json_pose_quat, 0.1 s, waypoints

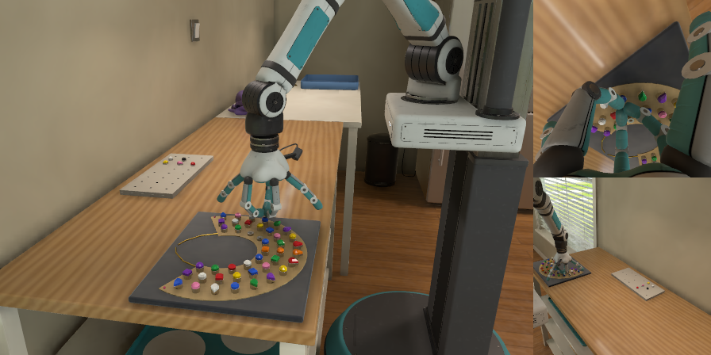R 434 386 38, 0 0 -100, 1 100 0, 4, tips 0 -9 133, 112 -37 129, 6 8 133, -7 9 133, -112 -37 129. Base. Camera 260 1251 444, 18 -92 -34, -98 -19 -1
{"arm": {"position": [0.434, 0.386, 0.038], "rotation": [0.002, -0.007, -1.000, 0.000], "gripper": 0.004, "thumb": [0.000, -0.009, 0.133], "index": [0.112, -0.037, 0.129], "middle": [0.006, 0.008, 0.133], "ring": [-0.007, 0.009, 0.133], "little": [-0.112, -0.037, 0.129]}, "base": [0.000, 0.000, 0.000]}

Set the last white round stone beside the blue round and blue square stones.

{"arm": {"position": [0.434, 0.386, 0.037], "rotation": [0.002, -0.014, -1.000, 0.001], "gripper": 0.001, "thumb": [0.000, -0.008, 0.133], "middle": [0.004, 0.006, 0.133], "ring": [-0.004, 0.006, 0.133]}}
